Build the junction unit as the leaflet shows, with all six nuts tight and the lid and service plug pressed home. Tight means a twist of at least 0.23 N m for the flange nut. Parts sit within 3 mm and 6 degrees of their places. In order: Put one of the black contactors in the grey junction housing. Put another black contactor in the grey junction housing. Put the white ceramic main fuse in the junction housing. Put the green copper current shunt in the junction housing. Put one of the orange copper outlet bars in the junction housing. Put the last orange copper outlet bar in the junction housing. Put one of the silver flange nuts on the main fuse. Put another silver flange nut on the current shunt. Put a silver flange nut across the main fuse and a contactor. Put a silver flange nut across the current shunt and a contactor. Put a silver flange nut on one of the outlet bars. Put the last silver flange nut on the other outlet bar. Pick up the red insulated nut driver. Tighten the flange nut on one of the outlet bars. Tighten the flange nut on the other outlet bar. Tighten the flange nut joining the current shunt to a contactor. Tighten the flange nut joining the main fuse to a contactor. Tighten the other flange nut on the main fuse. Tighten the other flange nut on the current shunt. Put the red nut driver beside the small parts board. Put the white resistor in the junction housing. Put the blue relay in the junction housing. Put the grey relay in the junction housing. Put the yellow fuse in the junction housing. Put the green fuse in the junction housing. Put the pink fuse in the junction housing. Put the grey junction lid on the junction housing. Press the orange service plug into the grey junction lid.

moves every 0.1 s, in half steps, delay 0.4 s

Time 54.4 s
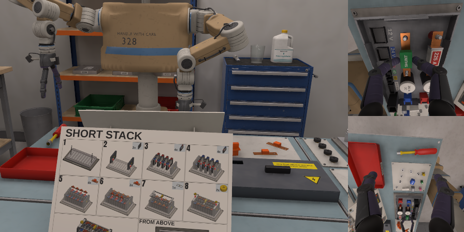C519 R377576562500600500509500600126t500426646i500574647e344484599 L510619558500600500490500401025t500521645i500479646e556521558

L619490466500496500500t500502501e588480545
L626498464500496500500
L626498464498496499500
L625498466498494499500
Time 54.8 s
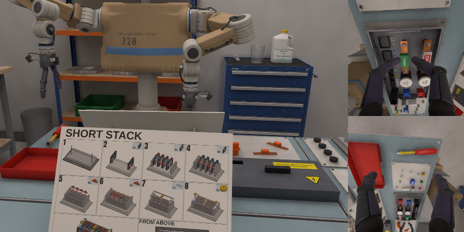C519 R377576562500600500509500600126t500426646i500574647e344484599 L520609555500600500491500400024t500521645i500480646e570513563

L626498464498494499500
L623496465498496499500
L623498465498496499500e523494522
L619502466498496499500
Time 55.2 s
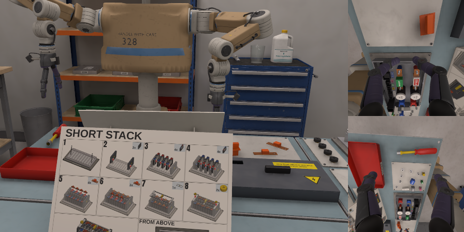C519 R377576562500600500509500600126t500426646i500574647e344485599 L548609546500600500494500400028t500523646i500478646e587511575

L607510469498496499500
L575528479500496497500
L543544489
L517542496
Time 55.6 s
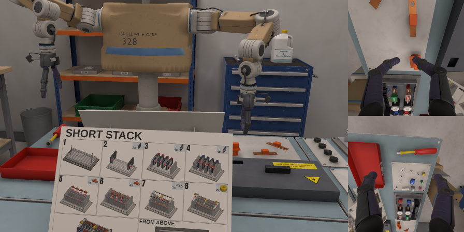C519 R377576562500600500509500600126t500426646i500574647e344484598 L575609538499600500498500400028t500523646i500478646e593511581

L503530500
L496518502
L497510503
hold
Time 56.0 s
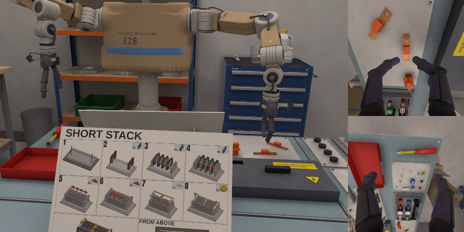C519 R377576561500600500509500600126t500426646i500574647e344484598 L589616534499600501500501400028t500523646i500478646e590516579

L497500503
hold
hold
hold
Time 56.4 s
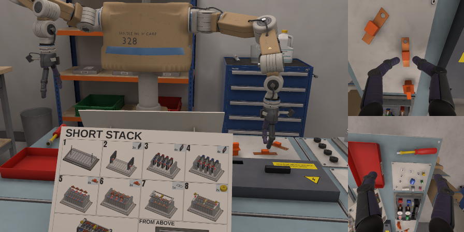C519 R377576562500600500509500600126t500426646i500574647e344484599 L590620533500600500500500400028t500523646i500478646e590517578

hold
hold
L496496502
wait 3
L497510503
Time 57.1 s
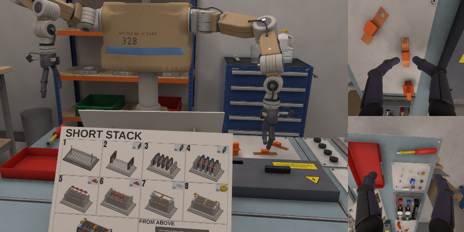C519 R377576562500600500509500600126t500426646i500574647e344484598 L589621533500600500500500400028t500523646i500478646e590517578

L497524503
L497526503
L497524503
L497512503
L497502503
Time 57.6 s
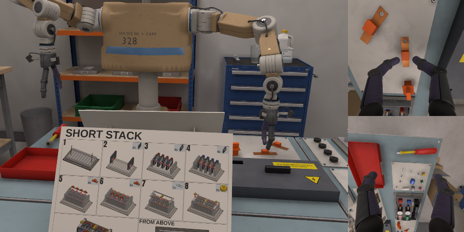C519 R377576562500600500509500600126t500426646i500574647e344484598 L589623534500600500500500400028t500523646i500478646e589519577

hold
hold
Lt500495500i500509501
L499498502
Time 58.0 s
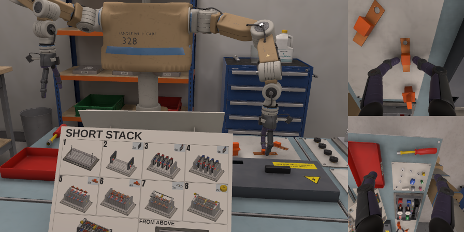C519 R377576562500600500509500600126t500426646i500574647e344484599 L589627534500600500500500400028t500523646i500478646e588522576

Lt500495500i500504500
Lt500497500i500502500
Lt500488495i500517492
L499494504t500478489i500534482
L499474504t500470483i500543471
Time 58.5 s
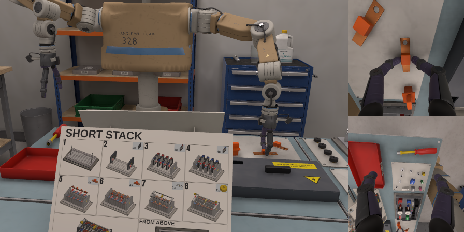C519 R377576562500600500509500600126t500426646i500574647e344484598 L589627533500600500500500400019t500519646i500484647e587522576

L496448502
L482422503i500543471
L461412506500502500500
L421438510e498466493
L383470512502502501500e478480474
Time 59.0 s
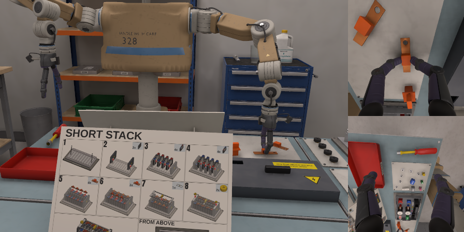C519 R377576561500600500509500600126t500426646i500574647e344484598 L589624534500600500500500400014t500516645i500485646e589519578

L365490515502504501500
L362494515502504501500
L362496515502504501500
L364498517
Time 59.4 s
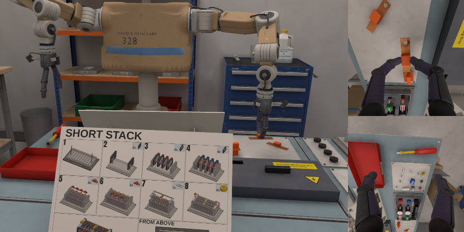C519 R377576562500600500509500600126t500426646i500574647e344484598 L576610535500600499499499400014t500516645i500485646e590511578

L365498515502502501500
L364496517502504501500
L362496515e397508448
L368498515500502500500e390506457
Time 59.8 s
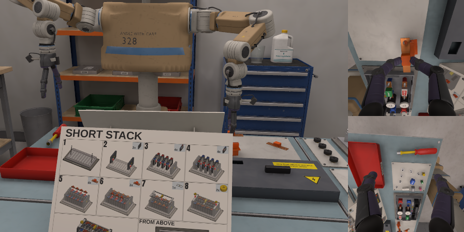C519 R377576562500600500509500600126t500426646i500574647e344484598 L547610538500600500496500400014t500516645i500485646e579512568

L368496515500504500500e386508468
L368496515e381512477
L371498515499504502500e382512488
L371496515e381508499
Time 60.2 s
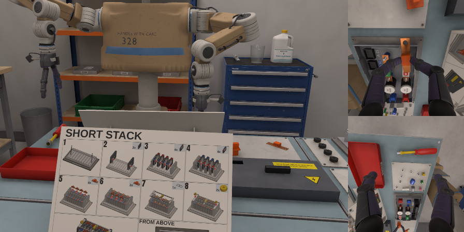C519 R377576562500600500509500600126t500426646i500574647e344484599 L518610541501600500494500400014t500516645i500485646e557514558

L378498515e380508509
L393500513500502500500
L428512508
L468524504499502502500
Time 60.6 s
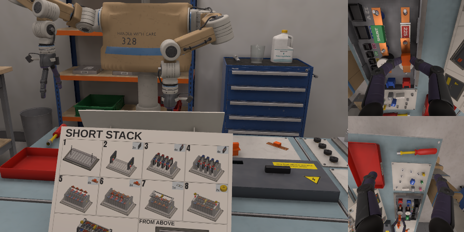C519 R377576562500600500509500600126t500426646i500574647e344484599 L492610543501600500492500400014t500516645i500485646e538516555

L493518502
hold
L503498503
hold
